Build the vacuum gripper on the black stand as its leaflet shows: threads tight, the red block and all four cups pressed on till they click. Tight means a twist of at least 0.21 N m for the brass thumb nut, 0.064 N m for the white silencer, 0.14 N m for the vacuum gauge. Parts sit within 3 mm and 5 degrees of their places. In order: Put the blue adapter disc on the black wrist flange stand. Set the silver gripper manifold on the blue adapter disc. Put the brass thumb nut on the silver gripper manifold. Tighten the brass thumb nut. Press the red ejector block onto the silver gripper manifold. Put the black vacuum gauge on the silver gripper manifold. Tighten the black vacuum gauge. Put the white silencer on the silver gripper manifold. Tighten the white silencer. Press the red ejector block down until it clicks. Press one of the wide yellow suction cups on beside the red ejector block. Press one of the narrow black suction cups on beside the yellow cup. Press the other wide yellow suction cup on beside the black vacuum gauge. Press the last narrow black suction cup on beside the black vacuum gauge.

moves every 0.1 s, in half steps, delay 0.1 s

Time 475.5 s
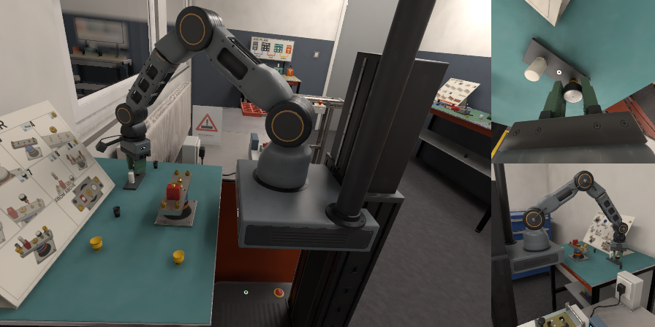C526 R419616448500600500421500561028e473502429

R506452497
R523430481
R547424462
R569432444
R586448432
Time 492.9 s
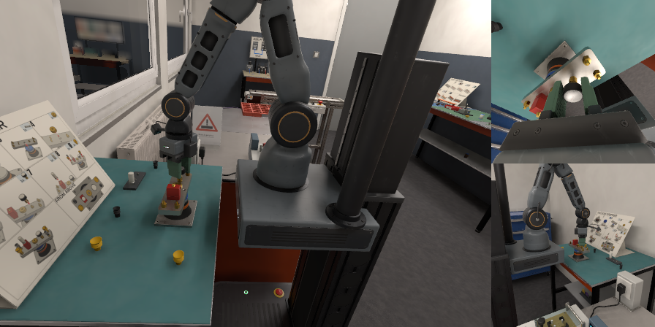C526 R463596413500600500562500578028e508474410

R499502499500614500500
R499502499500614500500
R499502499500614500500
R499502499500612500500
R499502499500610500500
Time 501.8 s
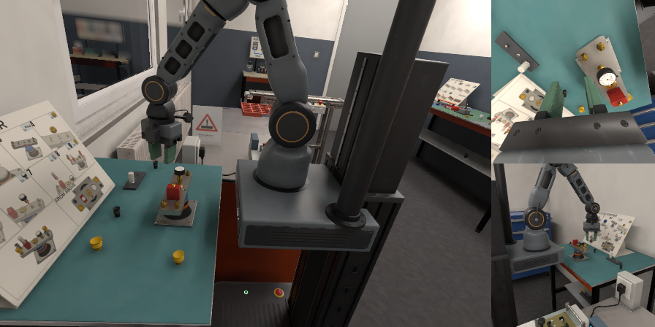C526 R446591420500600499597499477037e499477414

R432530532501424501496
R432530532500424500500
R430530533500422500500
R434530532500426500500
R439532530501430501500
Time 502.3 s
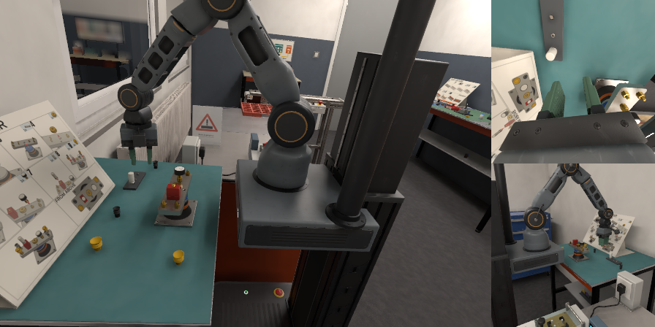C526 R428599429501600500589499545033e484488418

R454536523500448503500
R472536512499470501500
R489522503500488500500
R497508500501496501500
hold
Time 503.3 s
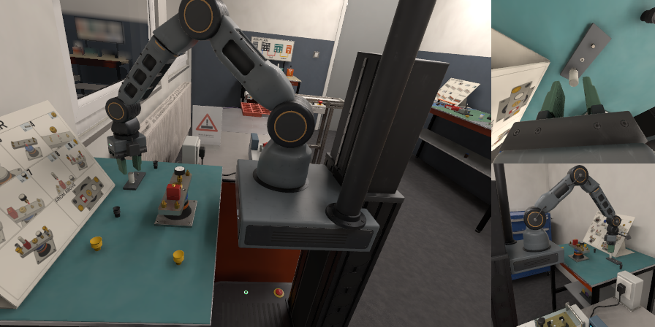C526 R420610433500600500569500572033e475497421

R500532500500500500495
R500528500
R500518500
R500506500
hold
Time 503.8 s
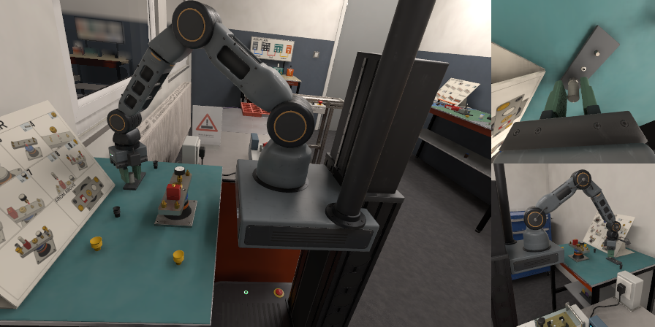C526 R420617433500600500569500572026e472501422

hold
hold
hold
R500500500500500500474
hold
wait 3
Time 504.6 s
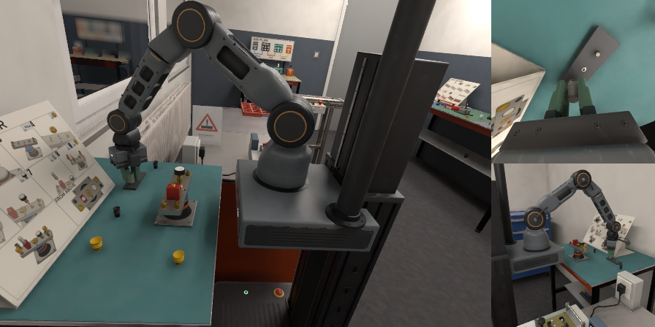C526 R420617433500600500569500572016e472501422

hold
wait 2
R503476497500498500500
R510454490500490500500
R536440465500466500500
R562440443500442500500
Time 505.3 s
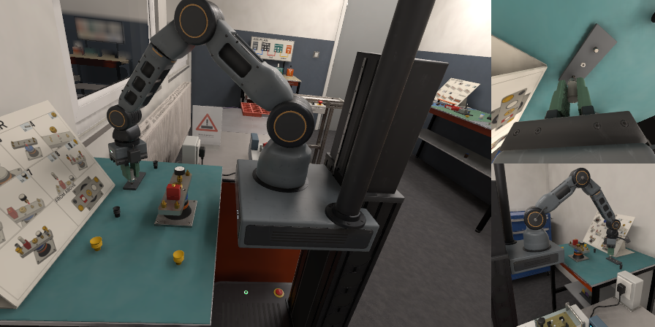C526 R420612432500600500567500574016e475497421

R576440428500428500500
R583442424499422499500
R583444424500420497500
R584444422501420499500
R584444420500420500500
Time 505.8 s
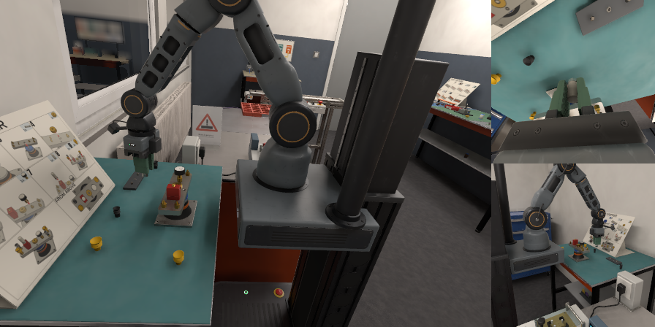C526 R441595413500600500504500600016e498478410

R581446423499420499500
R580448427499422499500
R574458433499430499500
R552484453500450497500
R526510472500472497500
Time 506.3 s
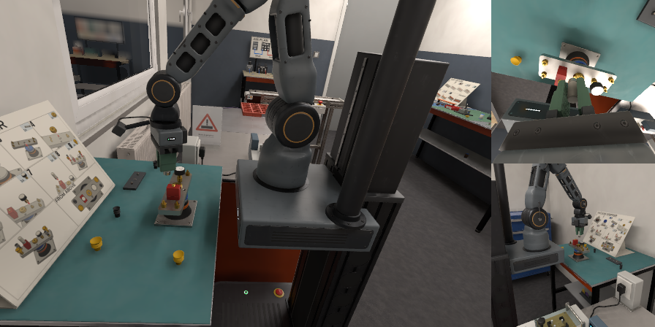C526 R462582394499600500441499581016e520470406

R508522488499490499500
R503520497
R503510500
R500504500
hold
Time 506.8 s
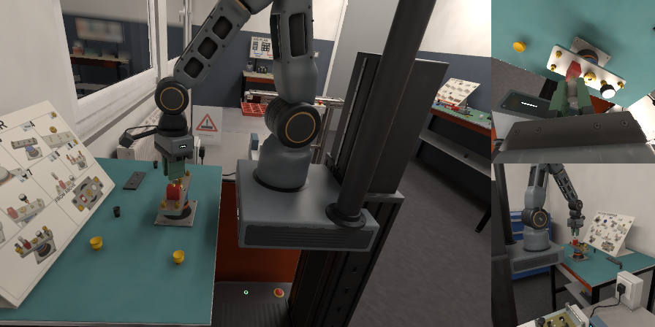C526 R464586392500600500435500576016e517471405

hold
R497504500
R497508500
R497512500
R500510500
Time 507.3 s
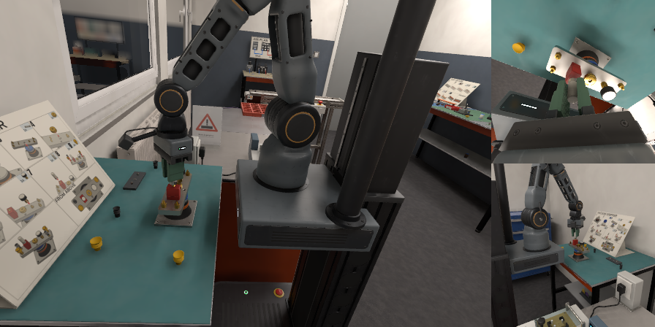C526 R463588392500600500435500576016e515471405

R500506500
hold
hold
R500504500500540500500
R500504500500582500500
R500504500500602500500
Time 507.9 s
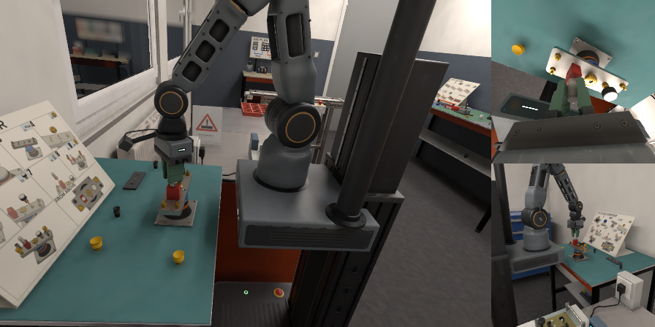C526 R464588392500600500443500582016e515471405

R500504500500602500500
R500504500500602500500
R500504500500602500500
R500504500500602500500
R500504500500604500500
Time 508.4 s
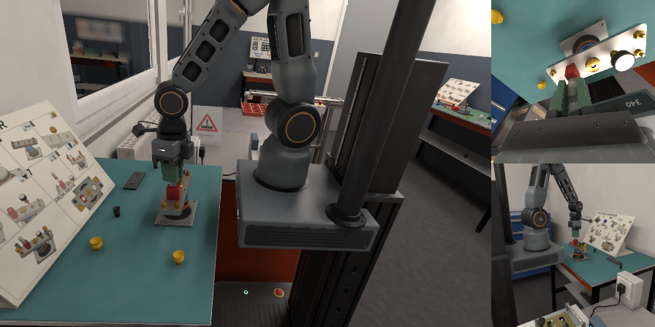C526 R464588392500600500539500592016e515471405

R500504500500604500500
R500504500500602500500
R500504500500604500500
R500504500500602500500
R499504499500602500500
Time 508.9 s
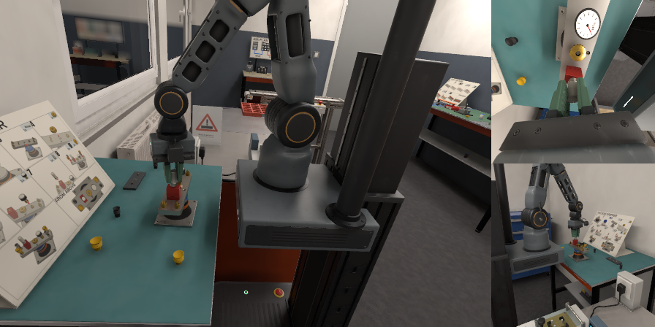C526 R464588392500600500597500524016e515472405

R499504499500604500500
R499504499500604500500
R499504499499602501500
R499504499499604501500
R499504499500598500510
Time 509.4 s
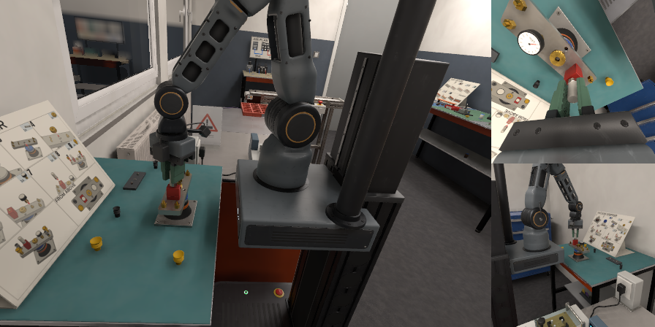C526 R464588392500600500578500437016e515471405

R499504499500562500508
R499504499500524500500
hold
hold
hold
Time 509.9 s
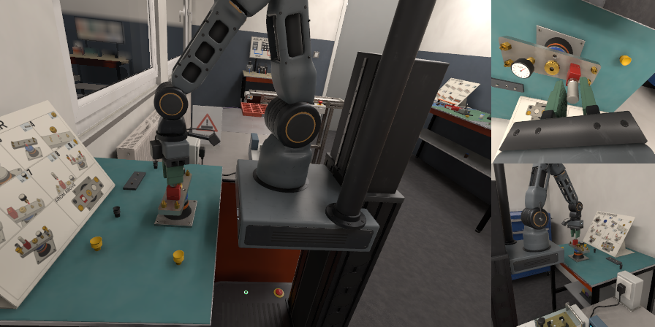C526 R463589392500600500549500413026e514472404

R501498501499492501500
R500500500499456501500
R500500500500416500500
R500500500500392500500
R499500501500388500500
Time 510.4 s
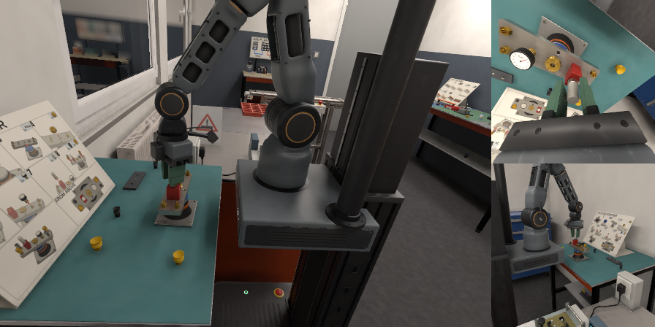C526 R464589392500600500580500440024e515472405

R499500501500390500500
R500500500500390500500
R500498500500390500500
R500498500500388500500
R500500500500388500500
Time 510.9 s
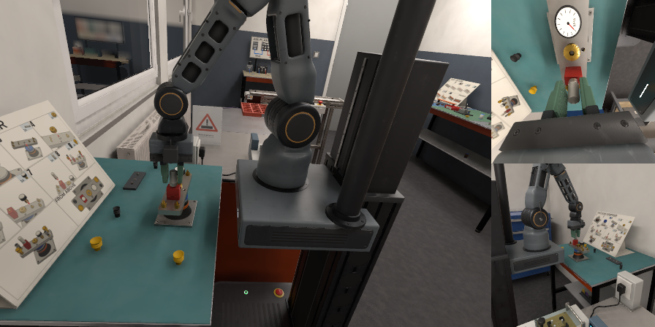C526 R463588392500600500593500536024e515472405

R500500500500390500500
R500500500500390500500
R500500500501388501500
R500500500501390501500
R500500500500390500500
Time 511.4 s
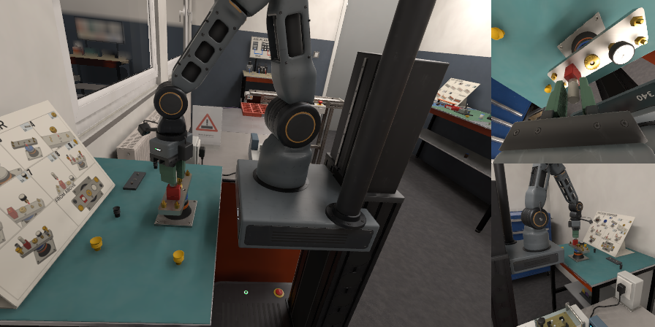C526 R463588392500600500519500598024e515472405

R500500500500390500500
R500500500500390500500
R500498500500390500500
R500498500500388500500
R500500500500388500500
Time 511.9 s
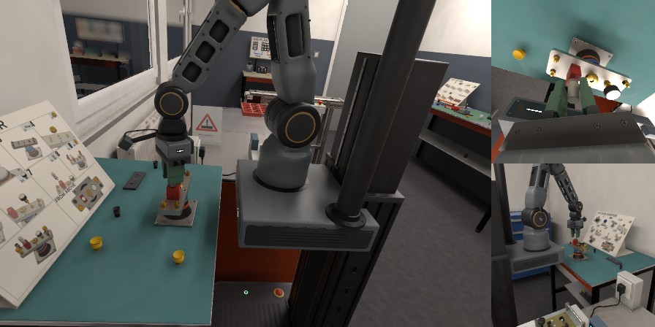C526 R463588392500600500428500569024e515471405

R500500500500390500500
R500500500500388500500
R500500500501390501500
R500500500501390501500
R500500500500388500500
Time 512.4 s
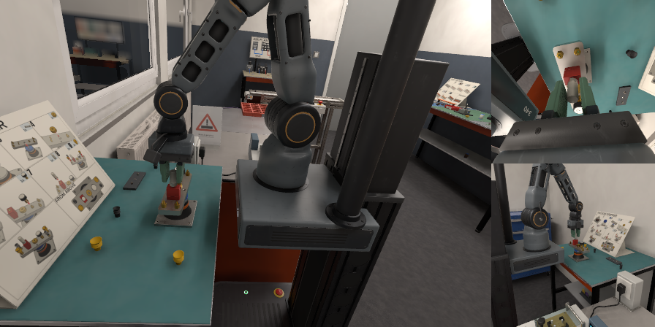C526 R464588392500600500403500476024e515472405

R499498501500390500500
R499500501500390500500
R500500500500390500500
R500500500500394500476
R500500500500422500500
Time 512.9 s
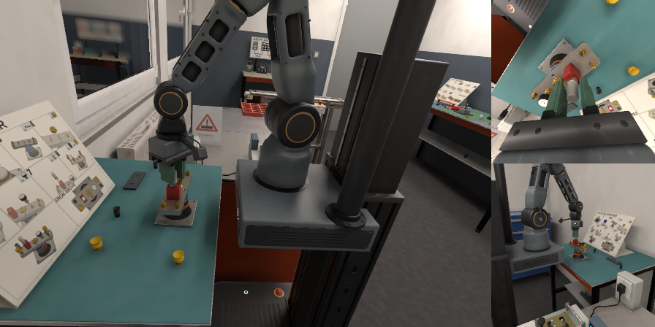C526 R463588392500600500468500405024e515472405

R500500500500456500500
R500500500500480500500
hold
hold
hold
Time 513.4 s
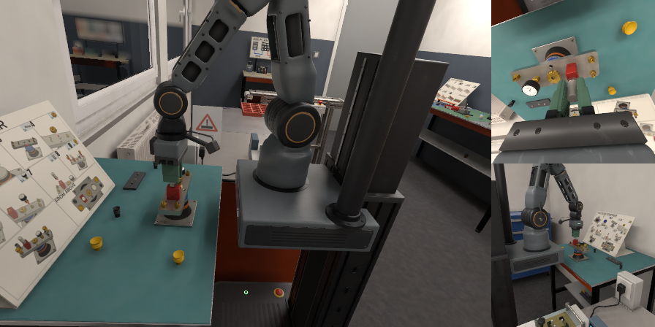C526 R463588392500600500498500400016e515472405

hold
R500500500500546500500
R500500500500592500500
R500500500500610500500
R500500500500612500500
R501500499500614500500
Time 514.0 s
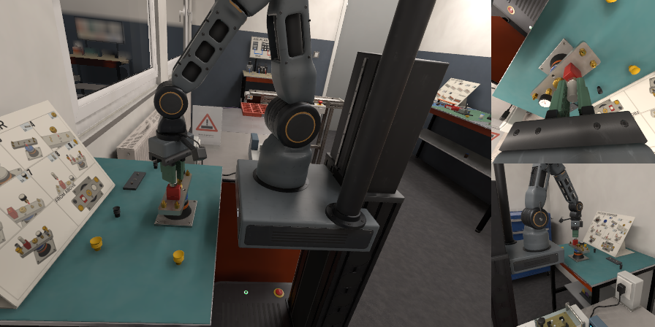C526 R463588392500600500440500420016e515472405

R501500499500612500500
R500500500500612500500
R499500499499612499500
R499500499499614499500
R500500497500612500500
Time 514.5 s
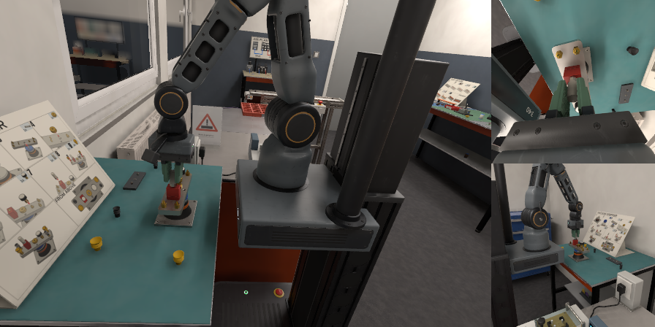C526 R464588392501600500402501520016e515472405

R500500497499614501500
R499500499499612501500
R499500499499614501500
R499500499500614500500
R499502499499614501500
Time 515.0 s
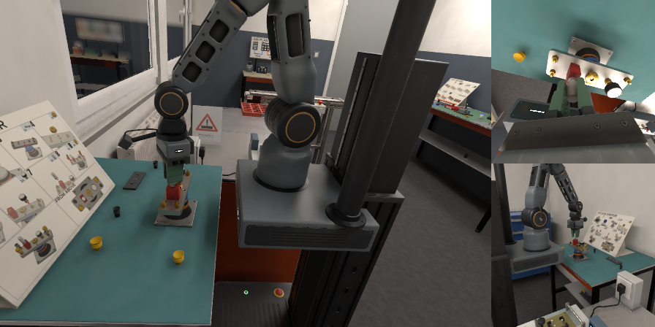C526 R464588392500600501467500594016e515472405

R497502500499612501500
R497502500499612501500
R497502500500612500500
R497502500499614501500
R499502501499612501500
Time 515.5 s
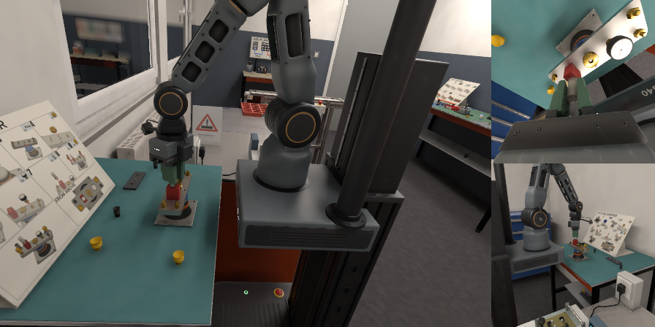C526 R464588392501600500555499583016e514472405

R499502501500612500500
R499502501500614500500
R499502501501614501500
R500502500501614501500
R500502500500614500500
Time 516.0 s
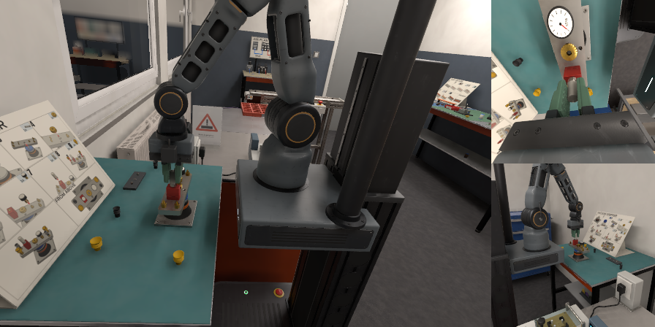C526 R464588392500600499600500496016e515472405

R499502501500612500500
R499502501500612500500
R500502500500606500510
R500502500500568500508
hold
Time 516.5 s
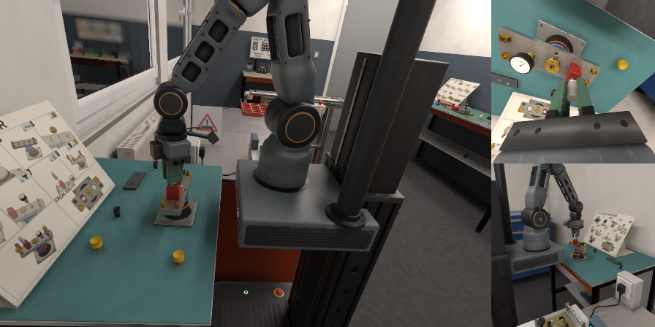C526 R463588392500600499553499415016e515472405

hold
hold
hold
R501500501500492500500
R500500500500456500500
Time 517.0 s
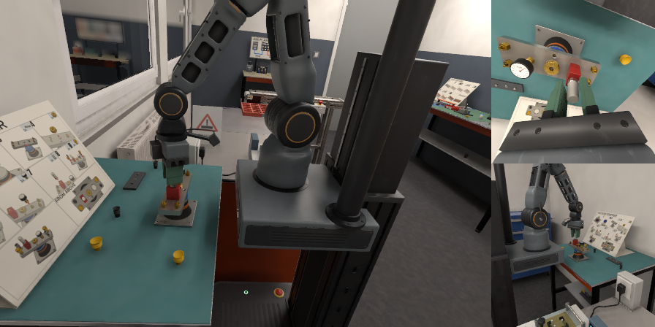C526 R463589392500600499549499413024e514472405

R500500500500414500500
R500500500501394501500
R500498500501388501500
R500498500500390500500
R500500500500390500500
